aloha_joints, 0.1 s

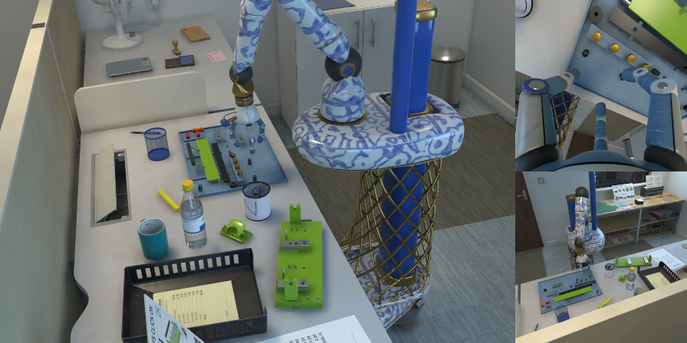R joints 5 30 -16 136 29 20 44, 350 -93 126, -3 4 -100, -1 -100 -4, 70, tips 0 -43 147, 37 21 147, -37 21 147. Torso joints 593. Base. Camera 635 1588 1106, -15 -83 -54, -97 22 -6
[0.082, 0.525, -0.278, 2.371, 0.513, 0.346, 0.763, 0.49, 0.000, -0.043, 0.147, 0.037, 0.021, 0.147, -0.037, 0.021, 0.147, 0.593, 0.000, 0.000, 0.000]

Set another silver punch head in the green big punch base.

[0.181, 0.555, -0.366, 2.329, 0.606, 0.375, 0.873, 0.49, 0.000, -0.043, 0.147, 0.038, 0.021, 0.147, -0.038, 0.021, 0.147, 0.593, 0.000, 0.000, 0.000]
